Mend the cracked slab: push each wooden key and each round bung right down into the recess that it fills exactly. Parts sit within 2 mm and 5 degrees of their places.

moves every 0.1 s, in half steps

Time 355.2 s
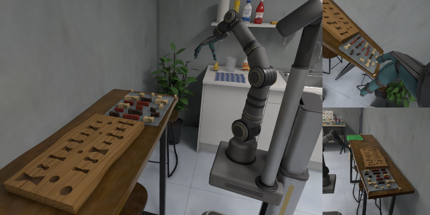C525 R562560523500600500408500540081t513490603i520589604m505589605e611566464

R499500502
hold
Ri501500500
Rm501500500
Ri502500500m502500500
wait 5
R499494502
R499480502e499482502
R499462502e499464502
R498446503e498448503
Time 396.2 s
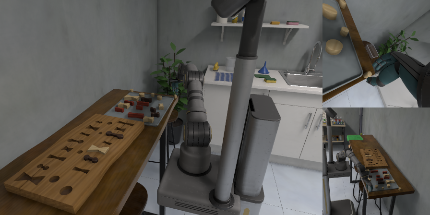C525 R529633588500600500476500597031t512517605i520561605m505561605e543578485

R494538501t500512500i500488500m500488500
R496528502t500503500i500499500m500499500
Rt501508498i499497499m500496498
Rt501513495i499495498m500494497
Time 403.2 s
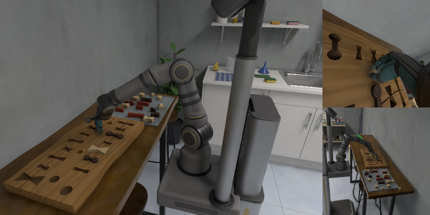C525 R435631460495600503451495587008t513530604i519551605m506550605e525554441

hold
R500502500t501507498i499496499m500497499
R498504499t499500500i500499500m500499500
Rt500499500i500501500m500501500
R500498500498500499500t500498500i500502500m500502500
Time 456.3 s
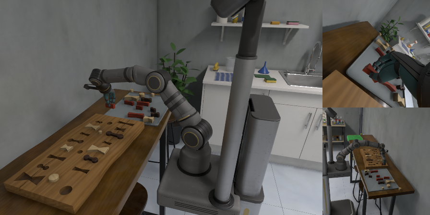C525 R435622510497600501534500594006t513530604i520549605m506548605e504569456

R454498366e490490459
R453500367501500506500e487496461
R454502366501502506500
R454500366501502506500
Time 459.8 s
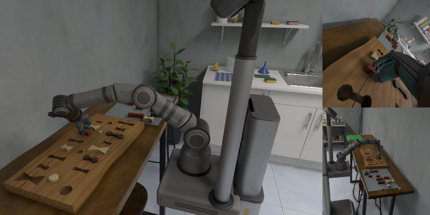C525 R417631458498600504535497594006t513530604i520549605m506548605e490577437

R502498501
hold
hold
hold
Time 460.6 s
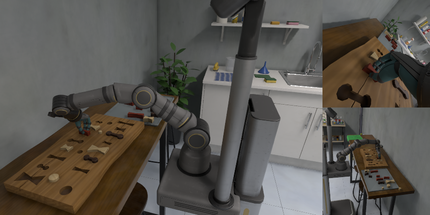C525 R417631458499600504535497594006t513530604i520549605m506548605e490577437

R502500501
hold
hold
R502502501496500495500
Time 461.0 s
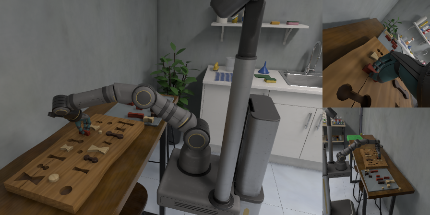C525 R417631458499600504535497594006t513530604i520549605m506548605e490577437

R499504502495500490500
hold
R500504500497500493500
hold
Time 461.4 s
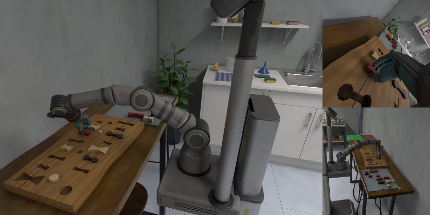C525 R417632458503600502534497594006t513530604i520549605m506548605e488580437

hold
R502500501
hold
Rt501510497i499494498m499494498
R502502501t500503499i500498499m500498499
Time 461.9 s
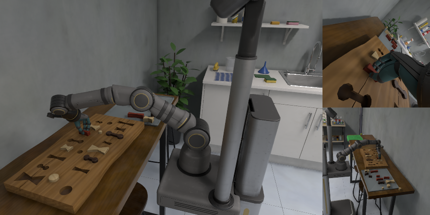C525 R417632458503600502534497594006t513530604i520549605m506548605e488580437

Rt500499500i500501500m500501500
Rt500499500i500502500
R502498501t500499500i500502500m500502500
R502484504498500503500t500498500i500503500m500503500
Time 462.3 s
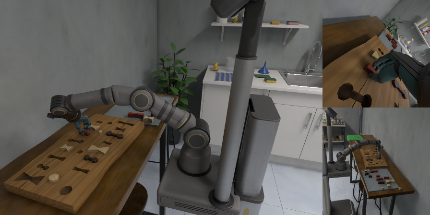C525 R417632458504600502534497594010t513528604i520551605m506550605e488580437

R503472507497500508500t500494500i500505500m500507500
R507474519i500505500
R511486528
R509504524
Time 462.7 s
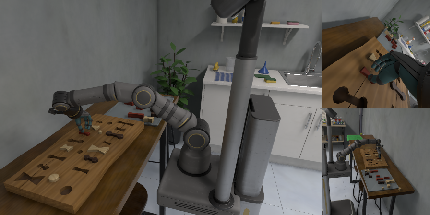C525 R418629460500600501534499594020t513523604i520556605m506556605e491577438

R507514516e505496515
hold
R501508503
Rt499500501
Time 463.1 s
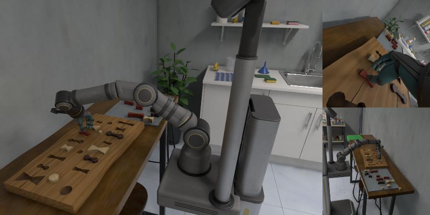C525 R419630462500600501534500594022t513522604i520556605m506557605e491576440

hold
hold
R505486510t499497500i500502500m500502500
R515468526
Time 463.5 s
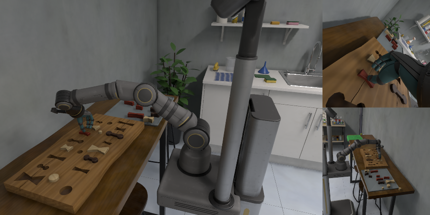C525 R419629463500600500535500594024t513521605i520557605m506557605e491576440

R534462559
R553466589t500499500
R568480615
R572490627t500501500
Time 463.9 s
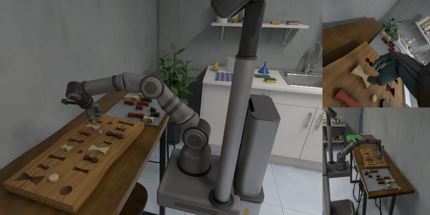C525 R427624476500600500534500594026t512519605i520558605m506559605e498570444

R573496628
R573500628
R575500626500498500500
R575500629
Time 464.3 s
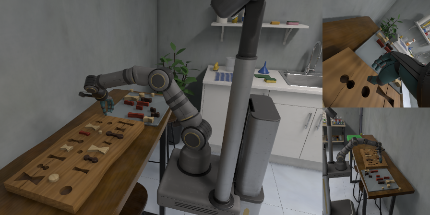C525 R438624497500600500534500594026t512520605i520558605m506559605e506564449

R575498629e542486535
R574498631e535492538
R574498631
R574500631
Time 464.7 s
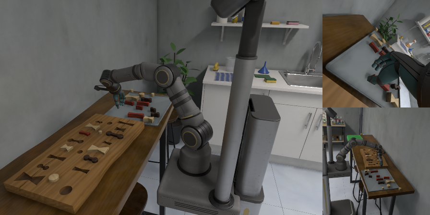C525 R450624517500600500534500594026t512520605i520558605m506559605e512563455

R576500632
R576500632
R578498633
R579498631500498500500
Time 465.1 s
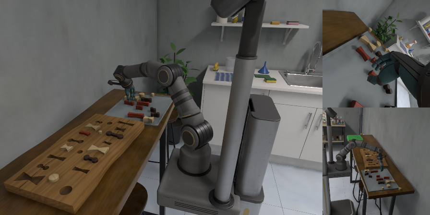C525 R462624538500600500534500594026t512520605i520558605m506559605e515564461

R579498631
R577500630
R577510630
R574522624
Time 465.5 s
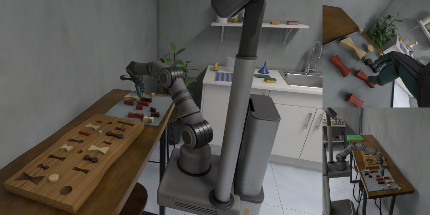C525 R474625559500600499533501594026t512520605i520558605m506559605e517570470

R559538598
R542546569
R523538538
hold
